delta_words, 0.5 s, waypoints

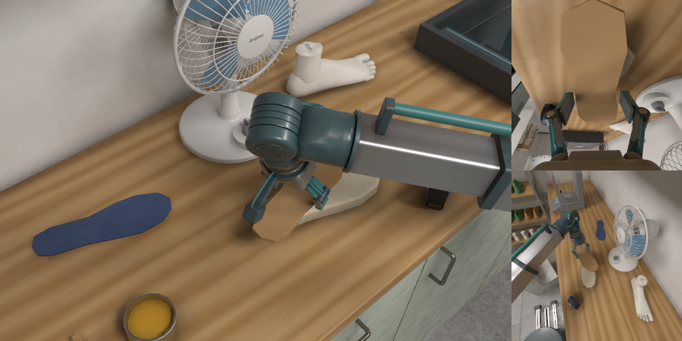R 75 717 605, 21 93 31, -84 0 55, 75. Base. Camera 811, 0 74 67, 100 -1 0

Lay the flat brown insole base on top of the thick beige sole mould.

R right 32 down 10 away 47 cw 27 close 6 B500500500
